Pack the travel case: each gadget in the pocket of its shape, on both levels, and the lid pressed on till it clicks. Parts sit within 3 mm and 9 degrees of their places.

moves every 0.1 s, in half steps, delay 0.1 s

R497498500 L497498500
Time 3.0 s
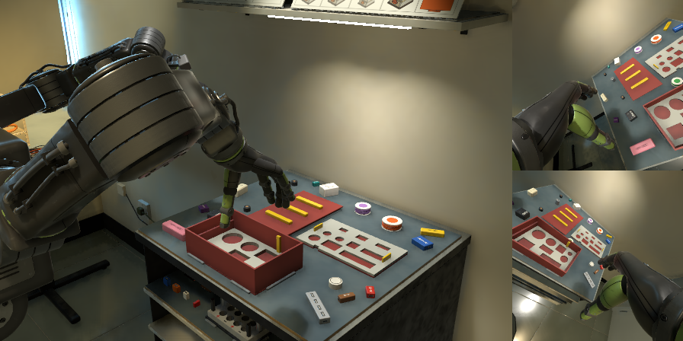C522 R495598445499600500571501570096t515488623i521606624m504606625r487607622l472604602e473528354 L463588541500600500429500430096t515512623i521394624m504394625r487393622l472396602e376566545

Rm500498500
Ri498500500m500481499r500489501l500498501
Ri496500500m500456485r500458494l502476507
Ri495500500m502446462r502437467l506446496
Rm502461457r503451448l507440468
Ri498500500m502484471l505464455
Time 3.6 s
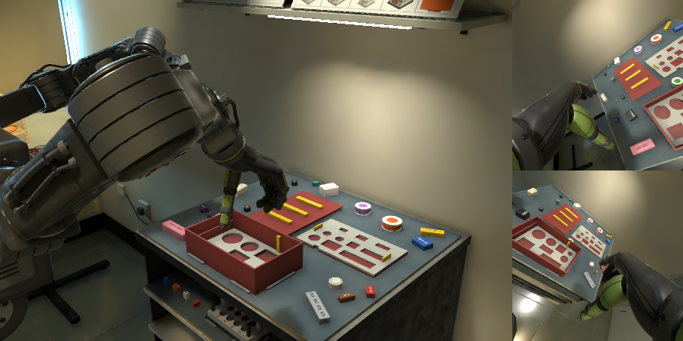C522 R495598445499600500571501570075t515488623i517605624m505551598r489548601l476560605e473528354 L463588541499600500429500430096t515512623i521394624m504394625r487393622l472396602e376566545

Rl501490466
Rm500499494l500501485
Rm500500495r500500498l500501496
R498496499r500501496l500501497
R503496492501502498500r500501496
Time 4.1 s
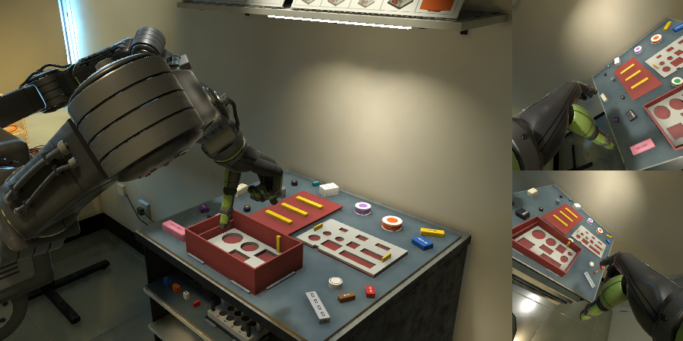C522 R495598445499600500571501570072t515488623i515606624m506543575r490539569l479539561e473528354 L463588541499600500429500430096t515512623i521394624m504394625r487393622l472396602e376566545

R511494486501504498500r500500498
R520494478504506498500r500500499
R526494470506508499500e503544461
R530498465506508499500e505560455
R533504462504508501500e506570457
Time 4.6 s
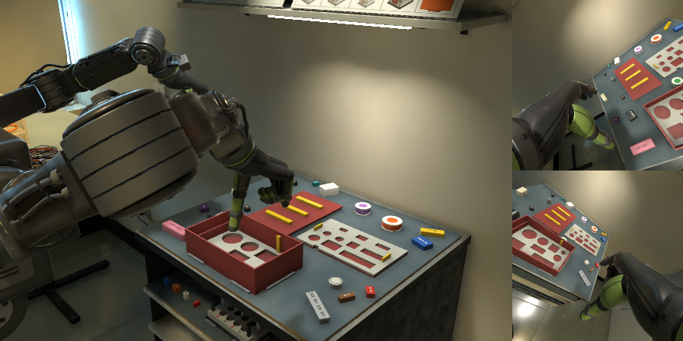C522 R500597440500600503574498567072t515488623i515606624m506544574r490540566l478539559e473534347 L463588541499600500429500430096t515512623i521394624m504394625r487393622l472396602e376566545

R530512465506508502500e508580461
R524518473505504504500e513590467
R517526485503498505500e519598479
R508532499503494505500e524602496
R499534517503490505500e533604510
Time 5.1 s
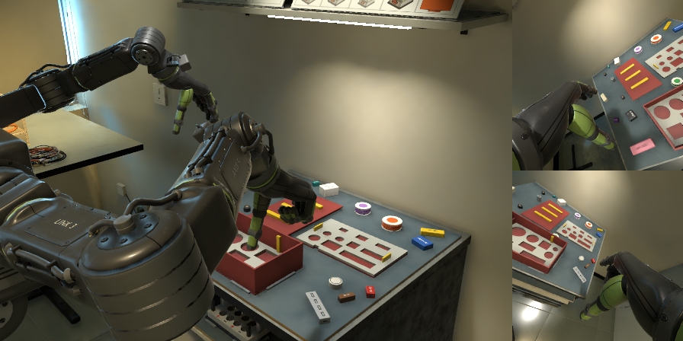C522 R508602433497600509576497565072t515488623i515606624m506543574r490540566l478539559e476557338 L463588541499600500429500430096t515512623i521394624m504394625r487393622l472396602e376566545

R490532533501484506500e538604530
R482530549499478504500e541594545
R474524559497474500500e541578561
R469514565495472496500e541564568
R466508565495472493500e537550573
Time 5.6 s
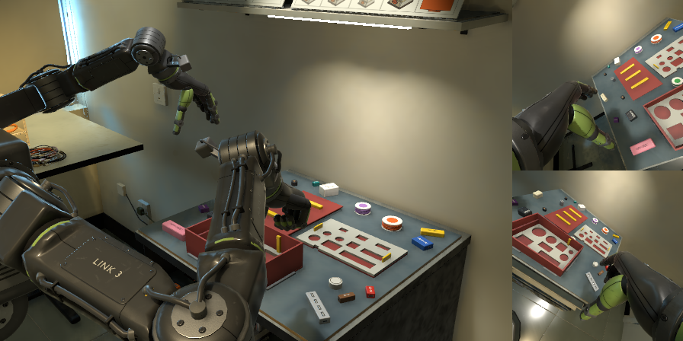C522 R504610445492599507563499578072t515488623i515606624m506544574r490540566l478539559e486582347 L463588541499600500429500430096t515512623i521394624m504394625r487393622l472396602e376567545

R466502562495472493500e533534572
R467498555493474492500e528524568
R470494548495478491500e523514561
R476494537496484492500e517506546
R480494525497488495500
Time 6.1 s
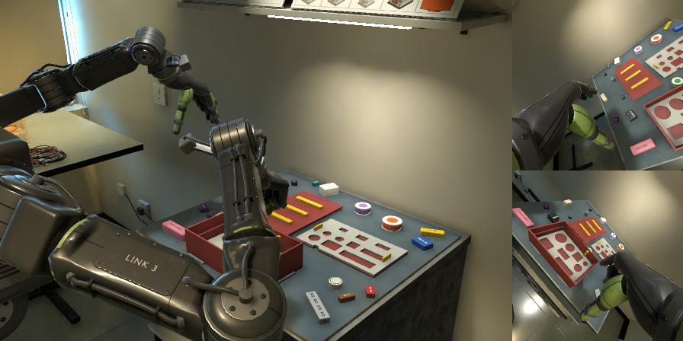C522 R497611460498600501543500590072t515488623i515606624m506544574r490540566l478539559e494591366 L463588541499600500429500430096t515512623i521394624m504394625r487393622l472396602e376566545

R487494513
R493496505501498498500
hold
R498498499
hold
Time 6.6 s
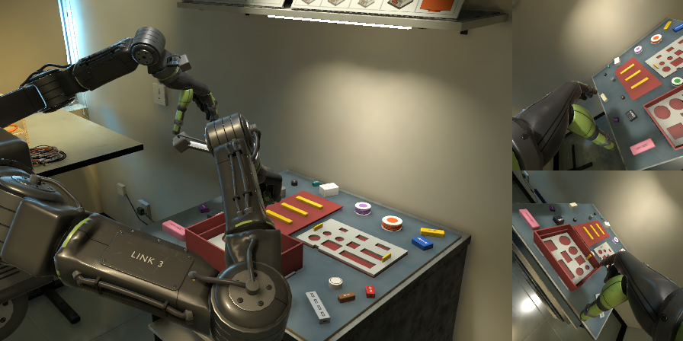C522 R495610462500600500540500592072t515488623i515606624m506543574r490540566l478539559e496591370 L463588541499600500429500430096t515512623i521394624m504394625r487393622l472396602e376566545

hold
hold
R496496499
hold
R496496499
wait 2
R499498504500498500500t500501500i500499500
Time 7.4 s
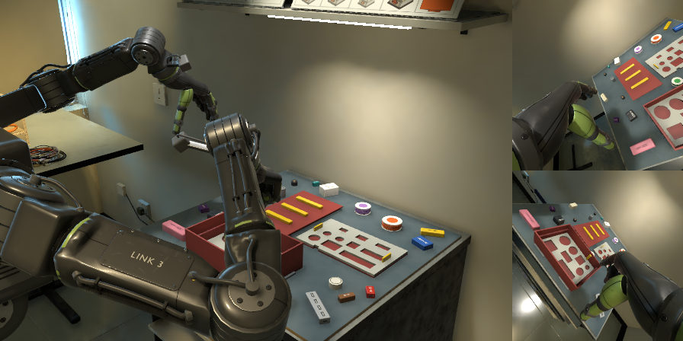C522 R495610462500600500540500592072t515488623i515606624m506543574r490540566l478539559e496591370 L463588541499600500429500430096t515512623i521394624m504394625r487393622l472396602e376566545

R506504518498486499500t500512502i500489502
R513510536498472496500t500514501i500487501
R523518559498458493500t500514501i500485501
R531524573499446492500t500511500i500488500
R534528580500440490500t500501500i500498500
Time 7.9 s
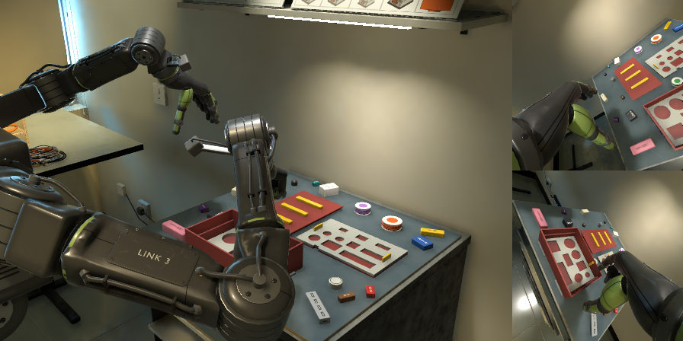C522 R499613472503600499517501599048t515504625i515589626m506543574r490540566l478539559e497593377 L463588541499600500429500430096t515512623i521394624m504394625r487393622l472396602e376566545

R535528581502438491500t500506500i500494500m500500499r500500499l501500499
R534526580502438491500t500504500i500496500m501500500r500501500l501500500
R534528580505438491500t500503500m500500501
R535540578506440489500t500503500m500500501l500500501
R535554576506442489500t500502500i500496500m499500500
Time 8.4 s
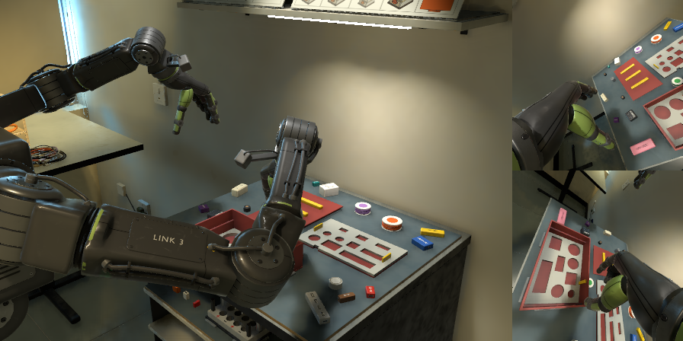C522 R510622494510599504460500592038t515509625i515582626m506543574r490541566l479539559e498597400 L463588541499600500429500430096t515512623i521394624m504394625r487393622l472396602e376566545

R529572564506450492500t500507499i500491499m500500497r500500498l500500498
R521586547505464494500t500501500i500498500m500500499r500499500l500499500
R511582524504478495500i500504500m500500501l500500501
R504564508502490497500r500500501l500500501
R500534500t500499500
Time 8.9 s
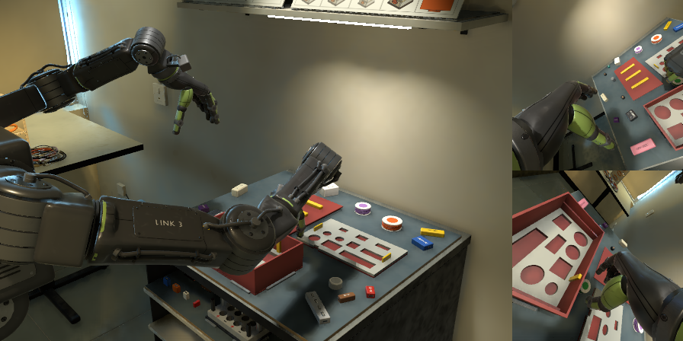C522 R516642507512599511431500573034t515512625i515580625m506543574r490540566l479539560e492598422 L463588541499600500429500430096t515512623i521394624m504394625r487393622l472396602e376566545

R498510499
hold
hold
R498506499t500505500i500495500
R498514499501500498500
R496520499t500501500i500499500
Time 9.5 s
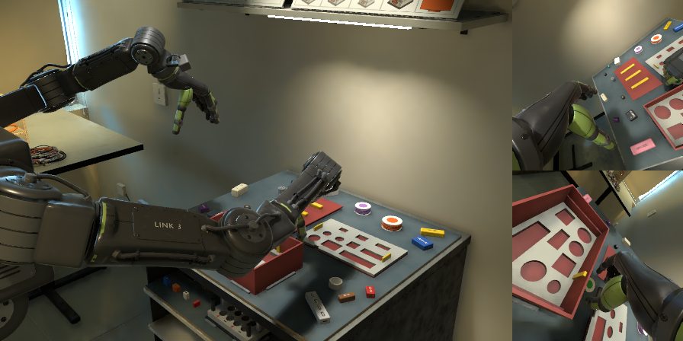C522 R516646508513598512431500573034t515513625i515580625m506544574r490540566l479539560e490600423 L463588541500600500429500430096t515512623i521394624m504394625r487393622l472396602e376566545

R496520499t500505499i500495499m500500499r500500499l500500499
R497514498t500502500i500499500m501500500r499500500l501500500
Rt500504500i500496500m500500499
R498498499t500499500i500501500m500500501
Rt500499500i500501500
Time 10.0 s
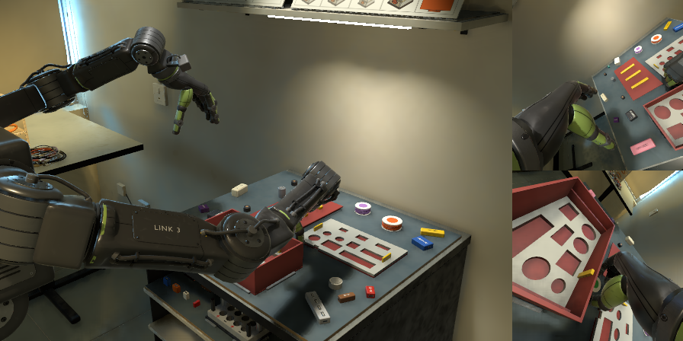C522 R516650508513598512431500573025t515519624i515574625m506544574r490540566l479539560e490603423 L463588541499600500429500430096t515512623i521394624m504394625r487393622l472396602e376566545

Rt500504500i500496500
Ri500496500
R496496499498500499500t500505500i500496500
Rt500504500i500496500m500500499
Rt500504500
Rt500504500i500496500
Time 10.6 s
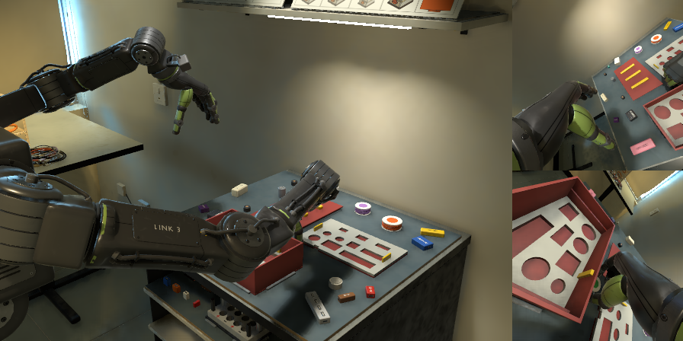C522 R516650508513598512431501573019t515523624i516571625m506543575r490540566l479539560e490602423 L463588541499600500429500430096t515512623i521394624m504394625r487393622l472396602e376566545

Rt500503499i500498499
Rt500507498i500493498m500500498r500500498l500500498
R498494499t500512497i501489497m500500497r501500497l500500497
R498474499m500500497
R497448498500502500500i502488498m500500497r500500497l501501497
R492418491500512500500t501511498m500500497r500500497e520474475
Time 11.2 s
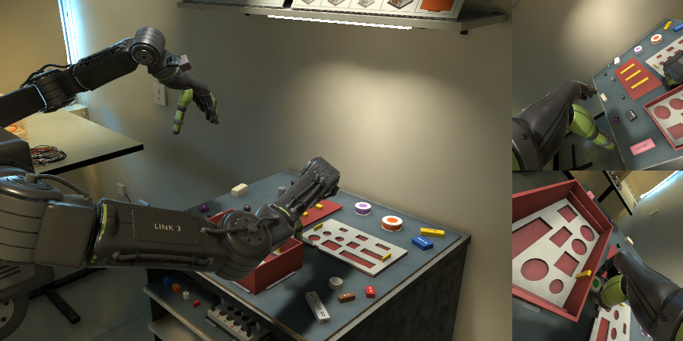C522 R516647508514598512431501573016t515525624i515569625m506543571r490540563l479539557e490602423 L463588541499600500429500430096t515512623i521394624m504394625r487393622l472396602e376566545

R488404480500522500500m500500497r500500497l501501498e527474455
R480420467500538500500t502512497i501489497m500500497r500500497l500500498
R473448456500554500500
R472480452500562500500m500500497r500501497l500500498
R469502452500562500500
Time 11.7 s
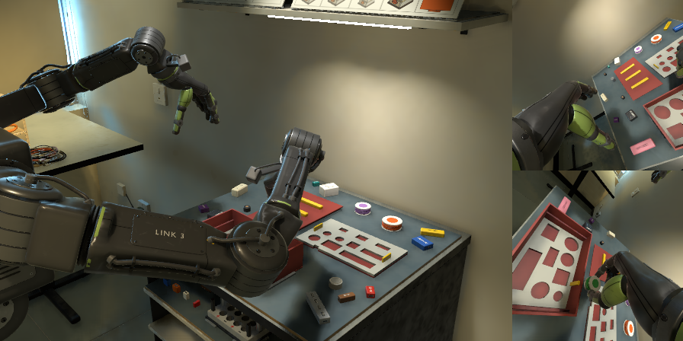C522 R512629500517598507459501591016t516525624i516569625m506544566r490540559l479540553e496598408 L463588541500600500429500430096t515512623i521394624m504394625r487393622l472396602e376566545

R469516452500562500500
R470526454499562502500m500501498r499501499l500501499
R472542455499560502500
R473556456500556500500
R481558470500540500500r500501499l500501499
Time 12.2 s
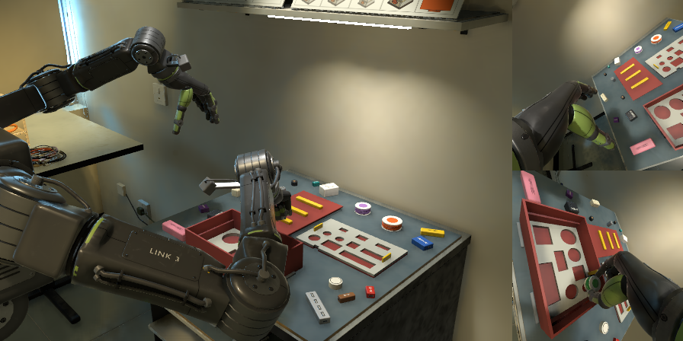C522 R504636487518598497514501599016t516525624i515569625m506544563r490541557l478541552e495604392 L463588541499600500429500430096t515512623i521394624m504394625r487393622l472396602e376566545

R488552483500522500500
R495532493
R497508498500502500500
hold
R497496500
hold
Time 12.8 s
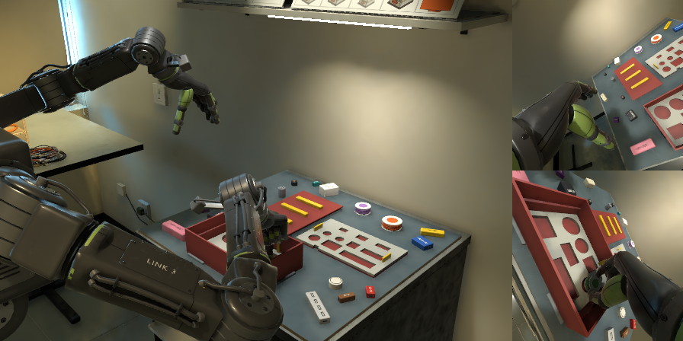C522 R502645484517598495528500596016t516525624i515569625m506545563r490542556l478542551e493609388 L463588541499600500429500430096t515512623i521394624m504394625r487393622l472396602e376567545

R497498498501500498500
R495500496504500498500
R497502498504500498500
R498506499
R498510499
R498512499
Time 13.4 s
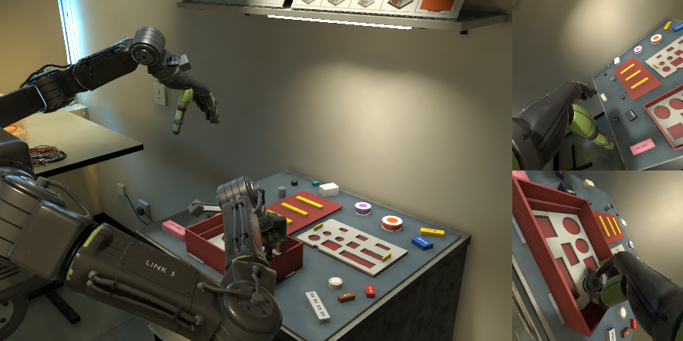C522 R502646483518598497528498596016t516525624i515569625m506545563r490542556l478542551e492610386 L463588541499600500429500430096t515512623i521394624m504394625r487393622l472396602e376566545

R497508500
hold
hold
hold
Rt500506499i501494499
Rt499500500i500499500
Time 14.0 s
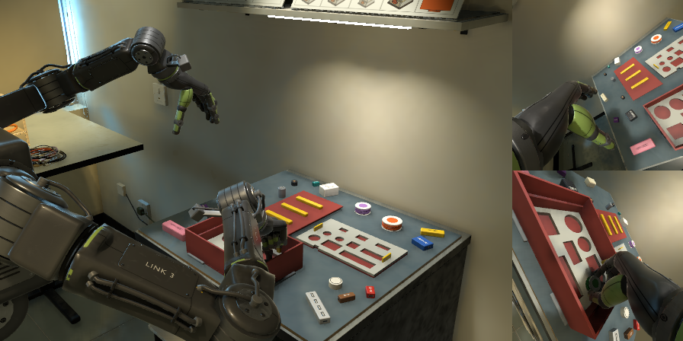C522 R502648483518598496528498596016t516525624i515569625m506545563r490542556l478542551e492610386 L463588541499600500429500430096t515512623i521394624m504394625r487393622l472396602e376567545

Rt500498500i500502500
Rt500496500i500504500
Rt500489500i500511500m500499503r500499502l500499501
Rt500484500i500515500m500499506r500497503l501497503
Rt500488500i500511500m500500506r500499506l500499504
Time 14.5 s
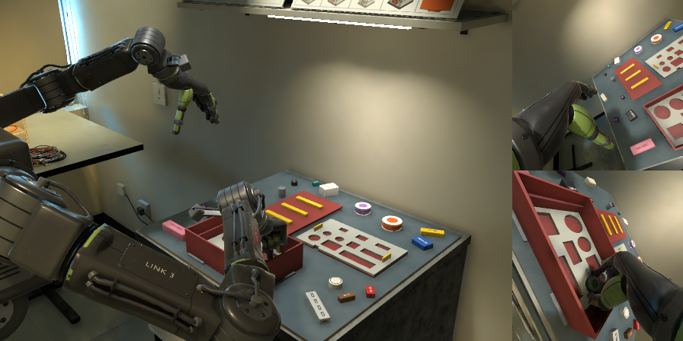C522 R502648483518598497528498596029t515517624i515578625m506544565r490541557l478541551e492610386 L463588541499600500429500430096t515512623i521394624m504394625r487393622l472396602e376567545

Rm500500506r500500504l500499503
Rm500500505r500500503l501499505
Rm500500504r500500502l501499504
Rr500500502l501500504
Rr500500502l500500502
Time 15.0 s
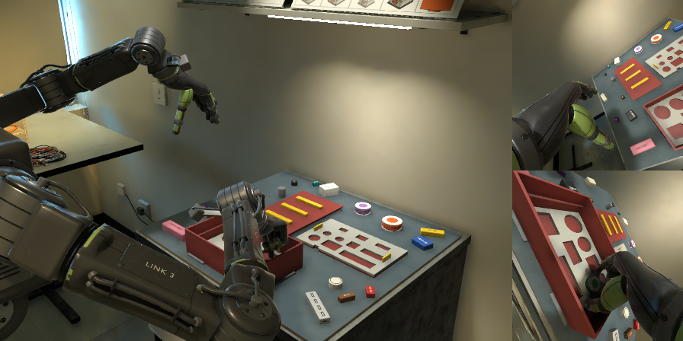C522 R502648483518598497528498596042t515508624i515585625m506544573r490540563l479539559e492610386 L463588541499600500429500430096t515512623i521394624m504394625r487393622l472396602e376567545

R498496499m500500501r500500502
R498492499r500500502
R498476499
R497450500
R502422497
R512398491
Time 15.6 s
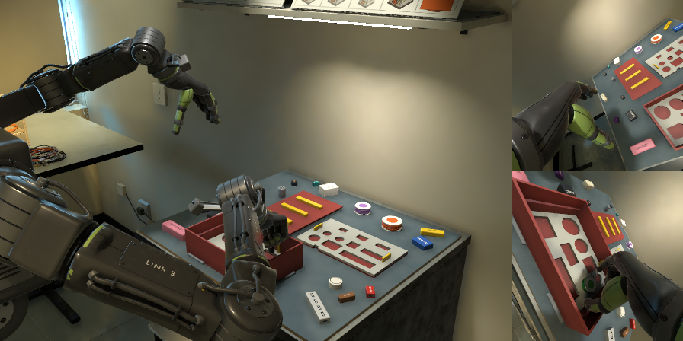C522 R502643483518598497528498596042t515508624i515585625m506544574r490540566l479539560e493609387 L463588541499600500429500430096t515512623i521394624m504394625r487393622l472396602e376567545

R539408477
R575446457
R601480440
R609498436502498501500
R611504437502498501500
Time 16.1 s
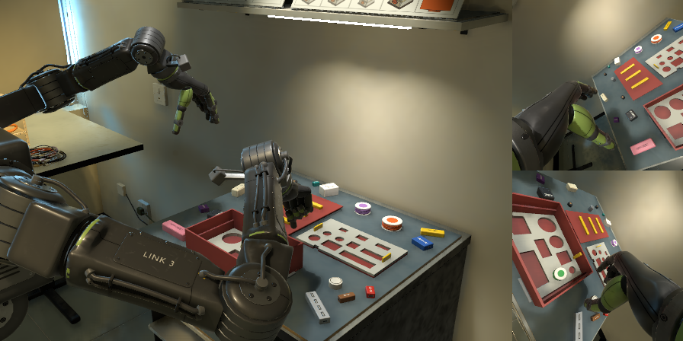C522 R517626475518598496528498596042t515508624i515585625m506544574r490540566l479539560e496599381 L463588541500600500429500430096t515512623i521394624m504394625r487393622l472396602e376567545

R607504439
R607504439
R607506439500500500500
R607506439
R604504439500498500500
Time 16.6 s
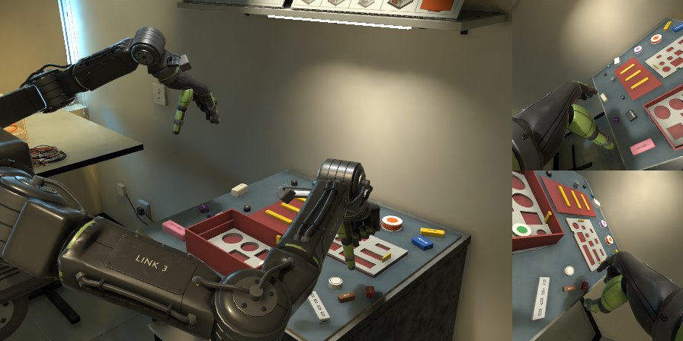C522 R547629458517598497528499596042t515508624i515585625m506544574r490540566l479539560e495596373 L463588541499600500429500430096t515512623i521394624m504394625r487393622l472396602e376567545

R593504446
R576502455
R548500472
R518498486
hold
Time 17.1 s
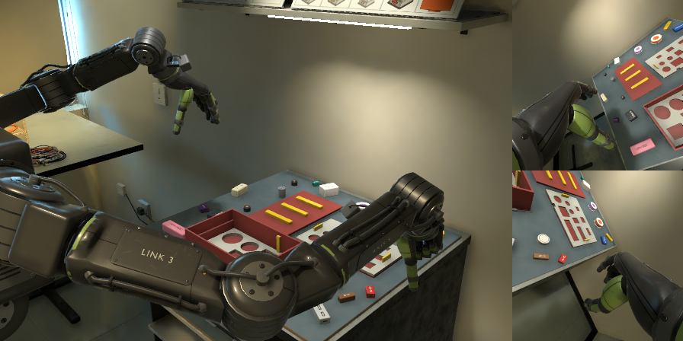C522 R570630445516599497527499596042t515508624i515585625m506544574r490540566l479539560e498593380 L463588541499600500429500430096t515512623i521394624m504394625r487393622l472396602e376567545

hold
R497498500
hold
hold
B501499503
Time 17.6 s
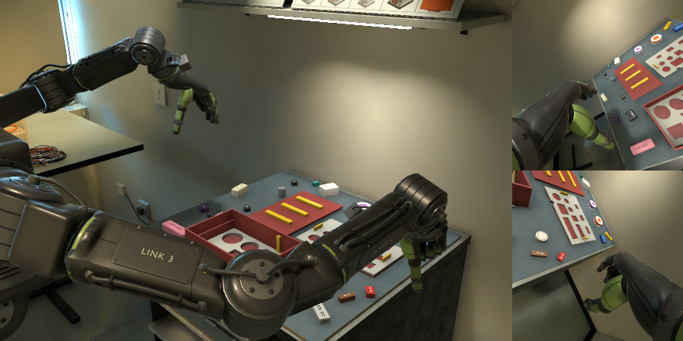C522 R571630445517598496527499596042t515508624i515585625m506544574r490540566l479539560e498593381 L463588541499600500429500430096t515512623i521394624m504394625r487393622l472396602e376567545

B506497513
B512493528
B518490543
B524487555
B528485564
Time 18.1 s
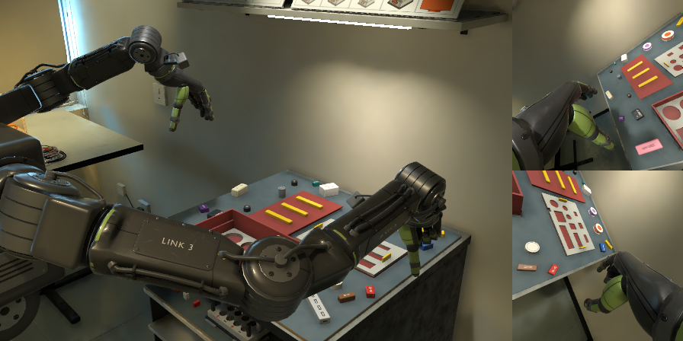C522 R573630461517598498520499598042t515508624i515585625m506544574r490540566l479539560e506593392 L459588548500600500434500425096t515512623i521394624m504394625r487393622l472396602e373567546

B531483570
B532483573
B531484572
B530484569
B527485563
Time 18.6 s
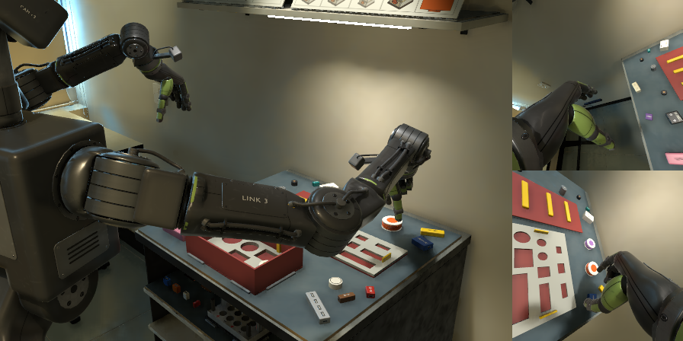C522 R576631516517599502494499600042t515508624i515585625m506544574r490540566l479539560e527593432 L443588572499600500456499410096t515512623i521394624m504394625r487393622l472396602e359567547

B523488552
B517491540
B511494527
B505497512
hold
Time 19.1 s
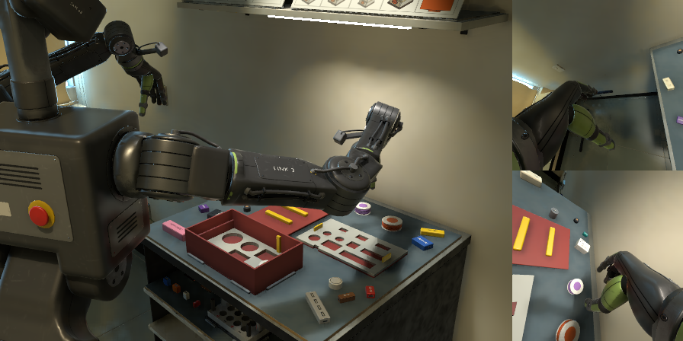C522 R568631555517598505476499597042t515508624i515585625m506544574r490540566l479539560e536593462 L427588585500600499472499404096t515512623i521394624m504394625r487393622l472396602e349567546

hold
hold
hold
hold
hold
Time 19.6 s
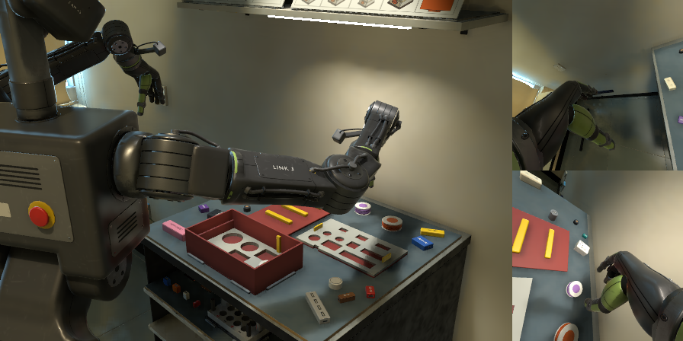C522 R568630555517598505476499597042t515508624i515585625m506544574r490540566l479539560e536593463 L427588585500600500473500404096t515512623i521394624m504394625r487393622l472396602e349566546

hold
hold
hold
R498524496
R499552494
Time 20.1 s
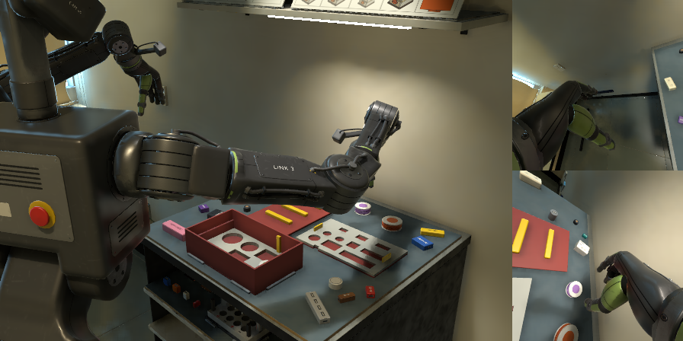C522 R568630555517598505476499597042t515508624i515585625m506544574r490540566l479539560e536593463 L427588585500600500473500404096t515512623i521394624m504394625r487393622l472396602e349567546

R498568496
R498562499
R498538499
R497510498
hold
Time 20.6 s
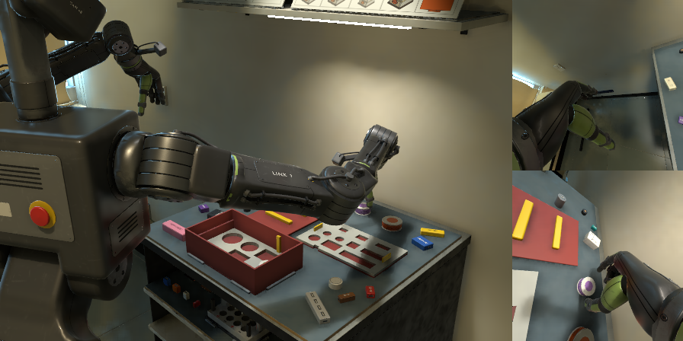C522 R568645554516599505476499597042t515508624i515585625m506544574r490540566l479539560e535599463 L427588585500600500473500404096t515512623i521394624m504394625r487393622l472396602e349567546

hold
hold
hold
R500512500498502499500t500505500i500495500
R501526498
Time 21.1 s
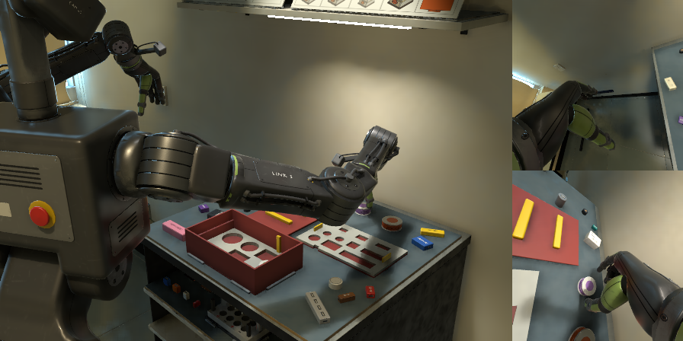C522 R568645554517598505476499597042t515508624i515585625m506544574r490540566l479539560e535599462 L427588585500600500473500404096t515512623i521394624m504394625r487393622l472396602e349567546

R500524497i500495500
R500512497t500503500i500495500
Rt500503500i500495500
Rt500504500i500495500
Rt500504500i500495500
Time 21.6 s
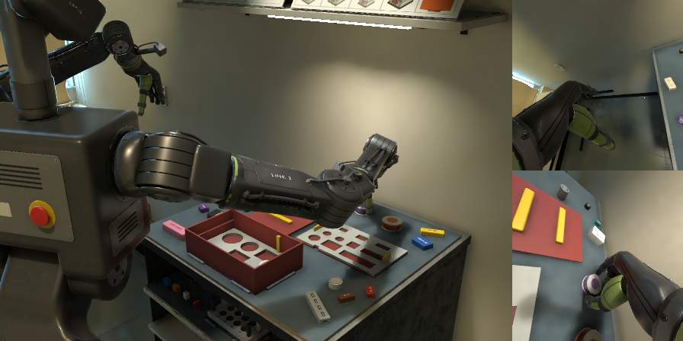C522 R569650554517598504477500597031t515514624i515577625m506544574r490540566l479539560e534601463 L427588585500600500473500404096t515512623i521394624m504394625r487393622l472396602e349567546

Rt500504500i500495500
Rt500504500i500495500
Rt500504500i500495500
Rt500502500i500498500
R495492496t500507499i500493499m500500498r500500499l500500499
R486472492500496500500t501512498i501489497m500500497r500500497l501500497
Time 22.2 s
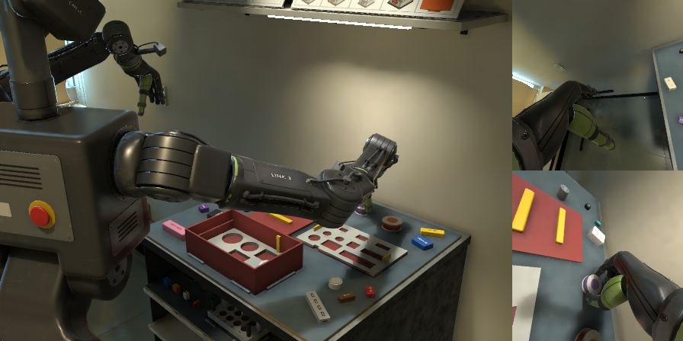C522 R569650554517598504477500597025t515518625i515572626m506544574r490540566l479539560e534601463 L427588585500600500473500404096t515512623i521394624m504394625r487393622l472396602e349567546

R472450483500492500500t501513498i502487497m500500497
R443442463501484498500t501514498i502486497m500500497r500500497l501501497
R412450443500476500500m500500497r500500497l501500497
R394460431500470500500m500500497r500500497l500500498e524476415
R390466429500468500500m500500497r500500497l500500498
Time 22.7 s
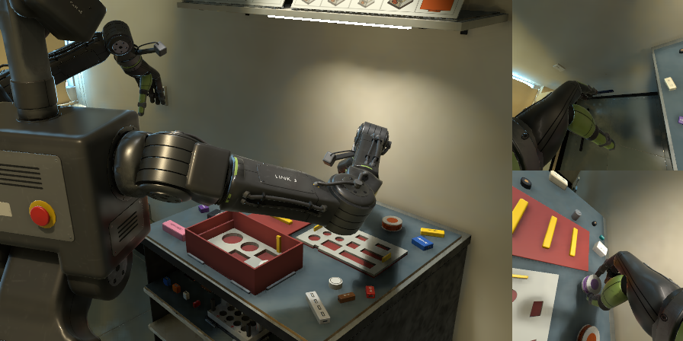C522 R557640547517598507466500594023t515519625i516570625m506544570r490540562l479539556e538599451 L427588585500600500473499404096t515512623i521394624m504394625r487393622l472396602e349567546

R388470429499466502500
R389470430499466502500m500500497r500501497l500501498
R389470430499466502500
R389470430499468502500m500500497l500501498
R389470430499468502500m500501498r499501499
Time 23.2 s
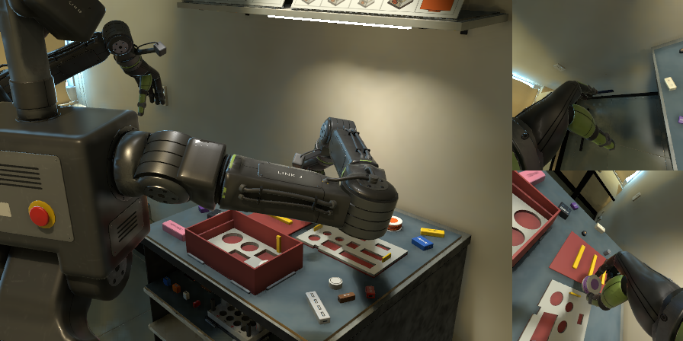C522 R528632529515598511439500579023t515519625i516570625m506544565r490541557l479540553e542588431 L427588585500600500473499404096t515512623i521394624m504394625r487393622l472396602e349567546

R389470430499468502500
R389474430499468502500
R394490434500468503500r500502499l500501499
R422538451500476503500
R454584471499486502500
